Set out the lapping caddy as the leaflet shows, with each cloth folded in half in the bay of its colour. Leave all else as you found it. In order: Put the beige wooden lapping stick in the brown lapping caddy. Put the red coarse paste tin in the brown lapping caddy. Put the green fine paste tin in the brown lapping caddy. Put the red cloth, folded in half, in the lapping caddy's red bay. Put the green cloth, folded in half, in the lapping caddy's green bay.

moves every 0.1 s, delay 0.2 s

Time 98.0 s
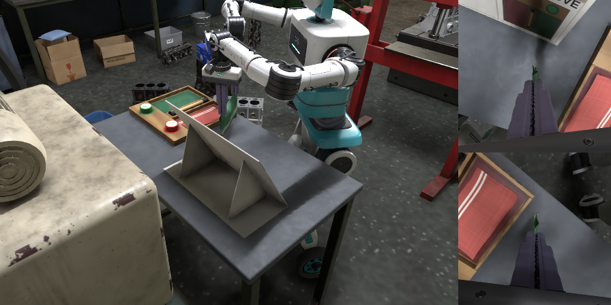C537 R502663571500600500597500477002e503600648 L493663531501600501403501524002e535602470

R472495520501483501500 L497495518501483500500
R475495518500484501500 L497495517501485500500
R481495514500488500500 L498496514500488500500
R487496509500492500500 L498497510500492500500
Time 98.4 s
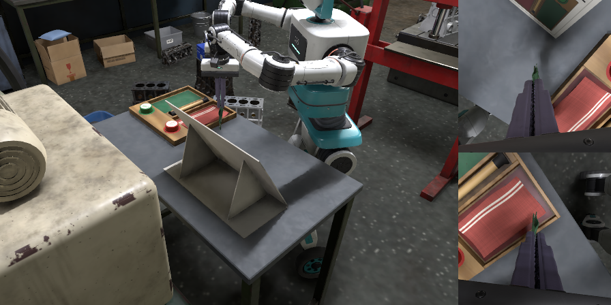C537 R490661581500600500600500503002e504601655 L492660539500600501400500497002e531599476

R494498504 L499499504500496500500
R498500500501499501500 L500500501
L500500500
R500500500
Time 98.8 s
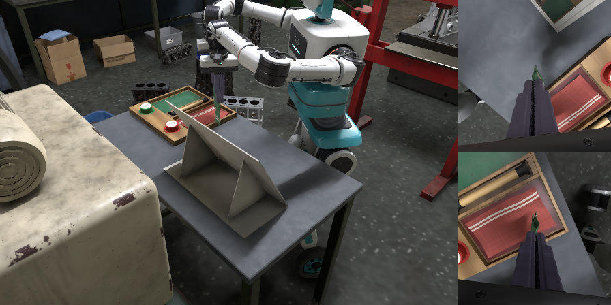C537 R485659584500600500599500513002e505601656 L491659543501600501401501487002e530598479

hold
hold
hold
B500500499
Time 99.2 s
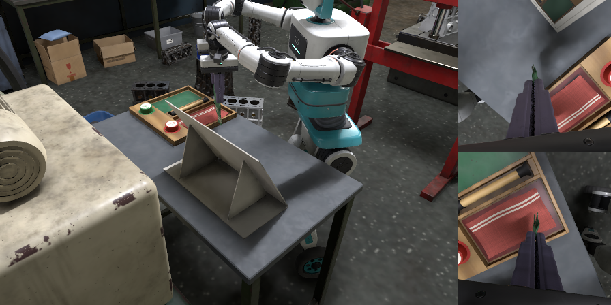C537 R485659584500600501599500513002e504601656 L491659543501600501401501487002e530598479

B500500492
B500500479
R500500501 L500500501 B500500464
B500500451
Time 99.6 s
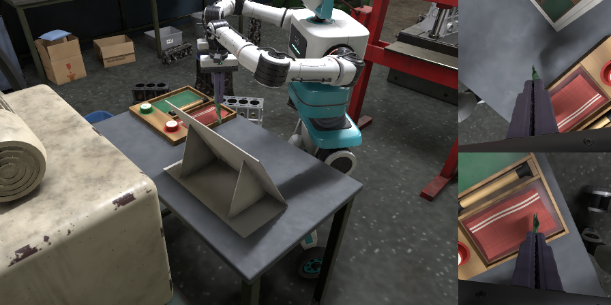C537 R485659585500600501599500512002e505601656 L491659544500600501401501488002e529598479

B500500442
R501500501 L500500501 B500500435
B500500431
B500500430
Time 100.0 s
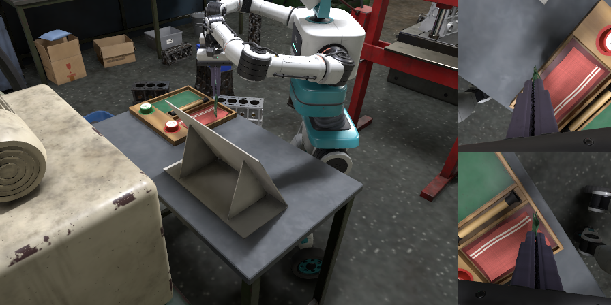C537 R487659602500600501600500498002e517601669 L487659560501600501400501502002e515598491

B500500433
R500500500 B500500440
B500500450
B500500461
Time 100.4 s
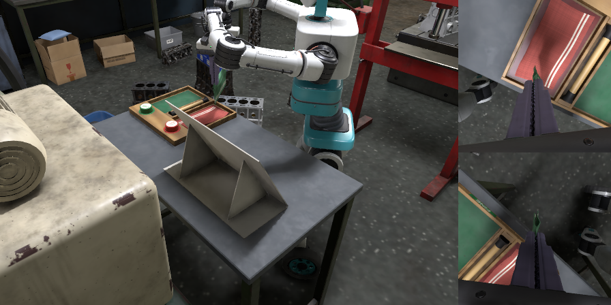C537 R495659625500600501597500477002e539601685 L485659584501600500403501524002e498598511

B500500475
R499500499 L500500499 B500500489
R499500498 L499500498
Re500497499
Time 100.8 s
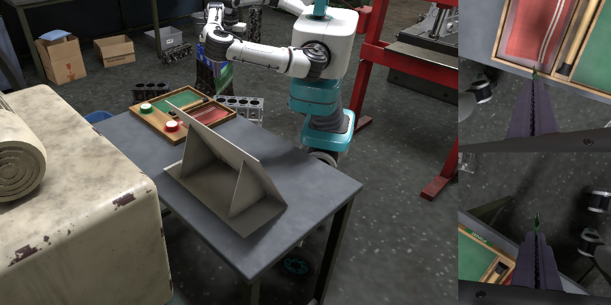C537 R501659638500600501594500465002e552601692 L487659599501600500407501536002e490598524

hold
hold
hold
hold
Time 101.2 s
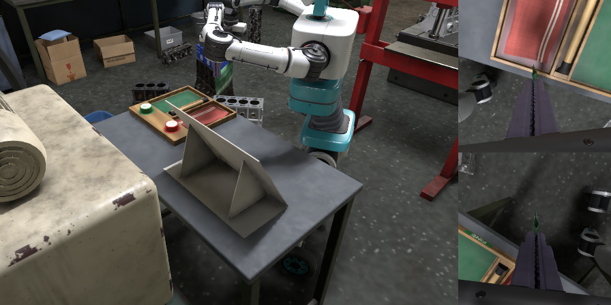C537 R501659638500600501594500465002e553600691 L487659598501600501407501536002e490599524

hold
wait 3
R493500501501502502500 L490500501501502502500
R485500501503504504500 L479501503503504504500
R474499501504505506500 L466502505504505506500
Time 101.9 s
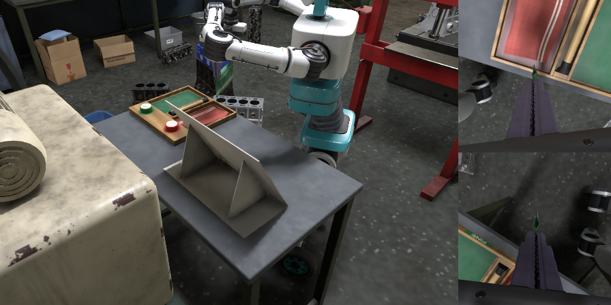C537 R501659638500600501594500465002e553600691 L487659599501600501407501536002e490599524

R465499502505507508500 L455502507506507508500
R460499502506509509500 L448502508507509509500e499505496
R457499502507509510500 L445501508507509511500e500503495
R456500503507509511500 L444500509507509511500
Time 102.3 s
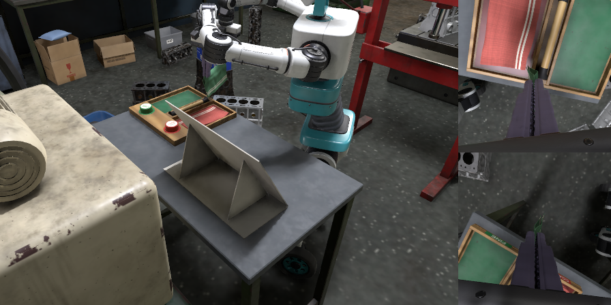C537 R488659639491599508589512456002e547599684 L469660601492599508411489545002e490601523

R456500504507509511500 L445500511507509511500
R456501503507509511500e486497473 L445499513507509511500
R456502501507509511500 L445498513507509511500
R455502502507509511500 L445498512508509511500
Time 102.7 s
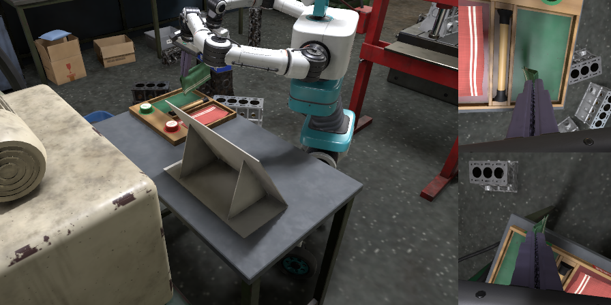C537 R471659640480596519580527447002e542599676 L448660604480596519420473553002e489604523

R456503503507509511500 L445499511508509512500
R459506501507509510500 L449501509507509511500e499511512
R465510498506508510500 L458506507506508510500e500510509
R481519493504504507500 L477516500505505507500
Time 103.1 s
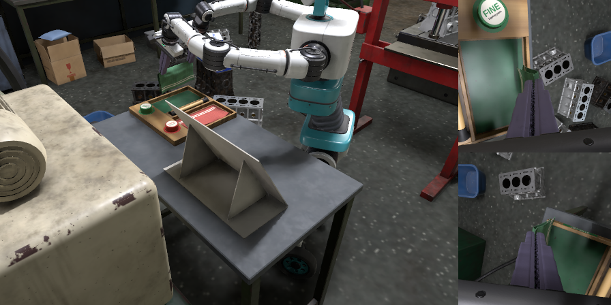C537 R452660641469590532567544440002e535600660 L423660609469590532433456560002e489608528

R498526489502501504500 L497526493503502504500
R509527486 L508526488501501502500
R514524485 L513524485
R515522485 L515522484
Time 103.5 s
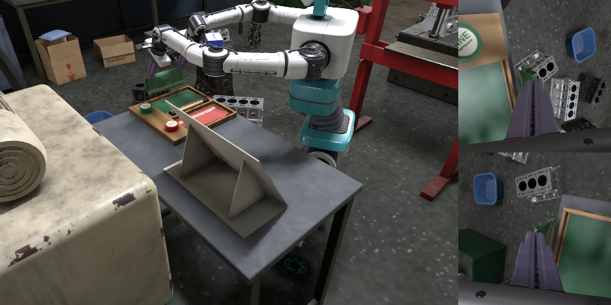C537 R443668638463584540557554438002e532607649 L413667609463584540443446562002e488614527

R516521484e499503499 L515521484
R516520483500501499500e499504497 L515521485e502505478
R515519482e499507495 L516520485
R515520482 L516519484
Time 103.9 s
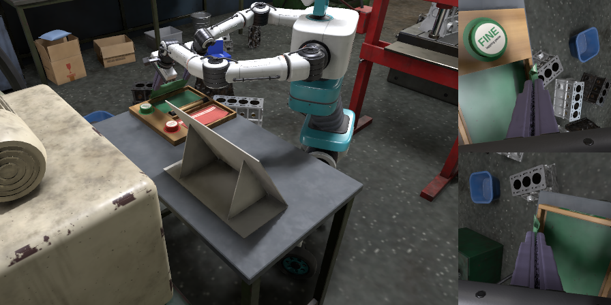C537 R449678631463584540557555438002e532610650 L419677602463584540444445562002e489619515

R515520483 L515520482
R516519484 L514520483
R515517485 L514519485
R512514487 L512515488
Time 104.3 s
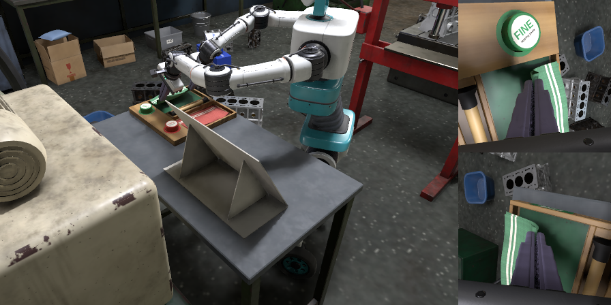C537 R456687623464584540557554438002e532613648 L426686595463584540444445562002e492621505

R509511491500500500515 L509511491500500500515
R504506496 L504506495500500500514
R501502499
R500500500
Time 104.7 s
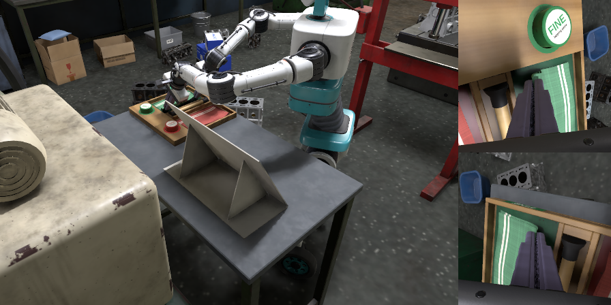C537 R462693618463584541557555438002e531616647 L431693589463584541444445562002e494624499

hold
hold
hold
hold
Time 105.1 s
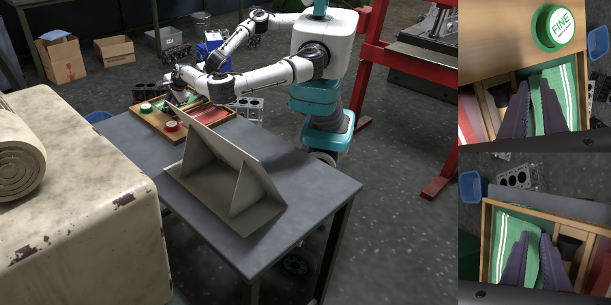C537 R462694617463584540557555438017e531617647 L431693589463584541444445562016e494624498

R503492497 L503492496
R507483494 L507484492
R509477492499500499500 L511479490499499499500
R511476492498499498524 L514477490498499497525
R516475497495497494500e503481515 L519476494495498494500
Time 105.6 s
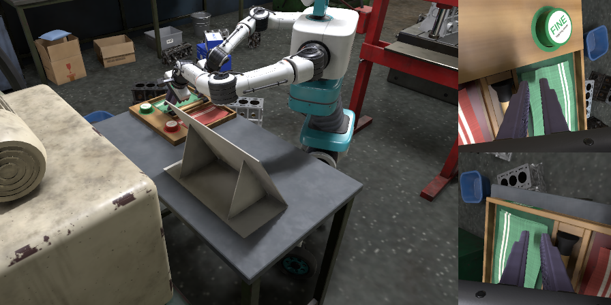C537 R464689615463584540557554438017e531614647 L433688586463584540444445562016e495622496

R520474502492496491540 L524476498492496491540
R523474506489496489535 L529476503489495488540
R526475509488495487540 L532477505488495487540e490478527
R526476510488494486500 L531477505488495487538e491478529
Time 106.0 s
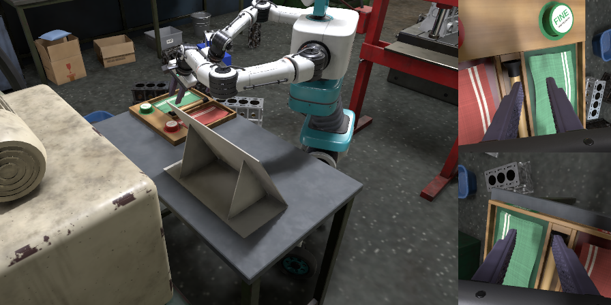C537 R473676615472592528566539436067e534606658 L444676585473592529434460564056e494614497

R526476509488494486529 L531476504488494487540e492479532
R525477509489495487500 L530475505488495487524e494480533
R523479509490496488513 L528476506489495488514
R517484507492496490500 L523481504491496491500
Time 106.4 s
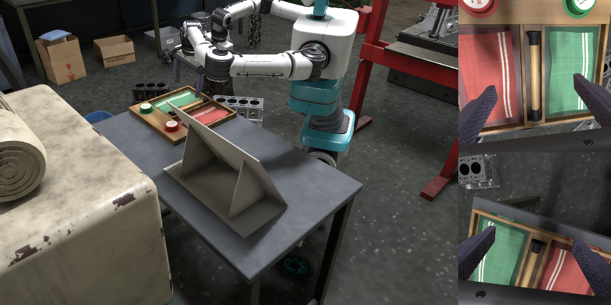C537 R483666619488599511576516437117e538603669 L456667586488598512424483563118e492607507

R511489505495497493500 L515487502494498494500
R506495502498499497500 L507494501497499496500
hold
hold
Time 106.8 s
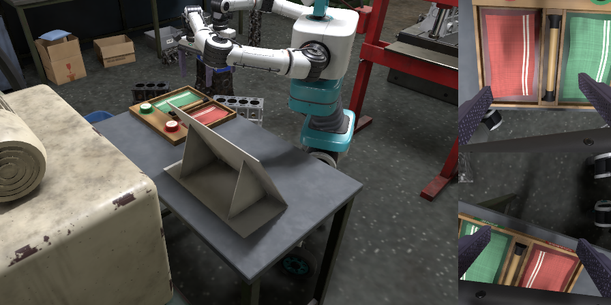C537 R490659622500600500580500441128e541603675 L465659588500600500420500560128e490601517

hold
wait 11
L501500500
hold
L500500500
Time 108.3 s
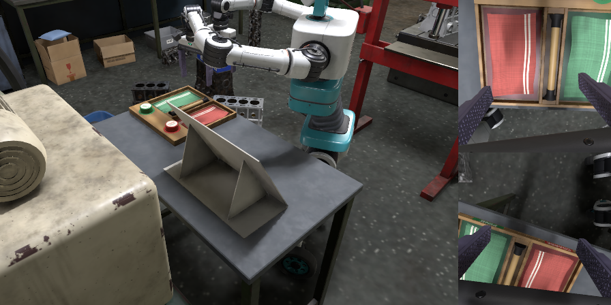C537 R490659622500600500580500441128e541603676 L465659588500600500420500560128e490601518

hold
hold
hold
hold
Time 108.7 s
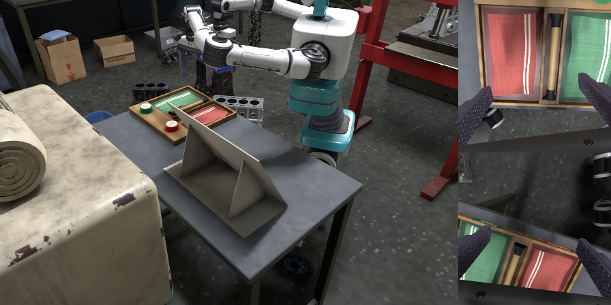C537 R490659622500600500580500441128e541603676 L465659588500600500420500560128e490601518

done
